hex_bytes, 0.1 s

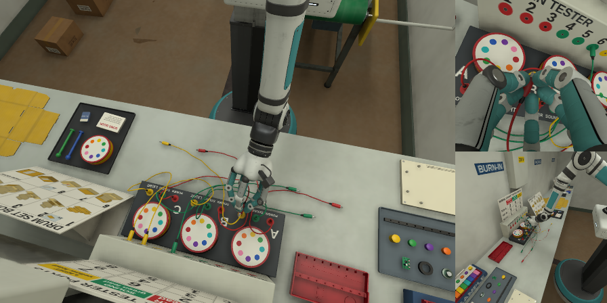R 3 637 116, -29 61 -73, -73 36 58, 17, tips 0 -16 147, 15 -5 146, 9 13 147, -9 14 147, -16 -6 147. Base. Camera 819, -5 92 39, 100 6 0

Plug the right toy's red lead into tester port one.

8027278E88627E97B6EAE800800800800800800800800800800800800800800800800800800
